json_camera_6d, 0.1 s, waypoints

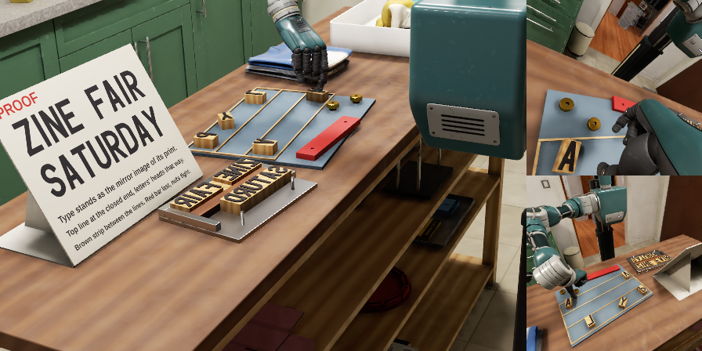R 100 -201 1865, 4 91 41, 59 31 -75, 30, tips 15 16 124, 15 78 125, 6 43 74, -10 40 66, -21 39 60. Base. Camera 664, -5 -91 -41
{"arm": {"position": [0.100, -0.201, 1.865], "rotation": [0.806, -0.270, 0.526, 0.590, 0.307, -0.746], "gripper": 0.030, "thumb": [0.015, 0.016, 0.124], "index": [0.015, 0.078, 0.125], "middle": [0.006, 0.043, 0.074], "ring": [-0.010, 0.040, 0.066], "little": [-0.021, 0.039, 0.060]}, "base": [0.000, 0.000, 0.000]}

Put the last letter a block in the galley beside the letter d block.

{"arm": {"position": [0.114, -0.214, 1.905], "rotation": [0.635, -0.346, 0.691, 0.771, 0.231, -0.593], "gripper": 0.030, "thumb": [0.015, 0.016, 0.124], "index": [0.015, 0.079, 0.125], "middle": [0.007, 0.043, 0.073], "ring": [-0.010, 0.041, 0.065], "little": [-0.022, 0.039, 0.059]}, "base": [0.000, 0.000, 0.000]}
